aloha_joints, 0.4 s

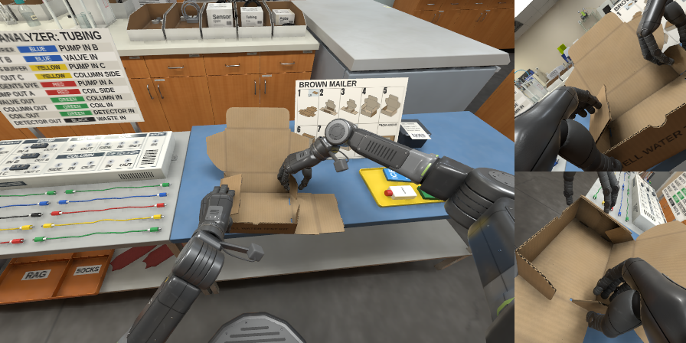R joints 71 40 -79 78 107 -63 -55, 500 -144 868, -7 0 -100, 10 99 0, 26, tips 15 25 124, 21 65 126, 4 67 125, -12 67 122, -27 68 109. L joints 2 13 -39 131 -27 -69 36, 405 59 888, 47 -5 -88, -88 9 -47, 84, tips 15 3 125, 21 -96 125, 4 -96 126, -13 -96 121, -28 -97 106. Torso joints 309. Base. Head -3 46. Camera 85 -5 1399, 67 -3 -74, -5 -100 0
[0.037, 0.226, -0.686, 2.278, -0.473, -1.198, 0.636, 0.87, 0.015, 0.003, 0.125, 0.021, -0.096, 0.125, 0.004, -0.096, 0.126, -0.013, -0.096, 0.121, -0.028, -0.097, 0.106, 1.241, 0.690, -1.384, 1.355, 1.871, -1.105, -0.958, 0.27, 0.015, 0.025, 0.124, 0.021, 0.065, 0.126, 0.004, 0.067, 0.125, -0.012, 0.067, 0.122, -0.027, 0.068, 0.109, 0.309, 0.000, 0.000, 0.000, -0.050, 0.801]

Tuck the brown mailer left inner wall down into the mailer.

[0.039, 0.226, -0.685, 2.275, -0.469, -1.203, 0.634, 0.86, 0.015, 0.003, 0.125, 0.022, -0.094, 0.125, 0.004, -0.096, 0.126, -0.013, -0.097, 0.121, -0.028, -0.097, 0.107, 1.240, 0.690, -1.384, 1.355, 1.871, -1.105, -0.959, 0.12, 0.015, 0.032, 0.124, 0.021, 0.055, 0.126, 0.004, 0.058, 0.125, -0.012, 0.058, 0.122, -0.027, 0.061, 0.109, 0.309, 0.000, 0.000, 0.000, -0.052, 0.800]
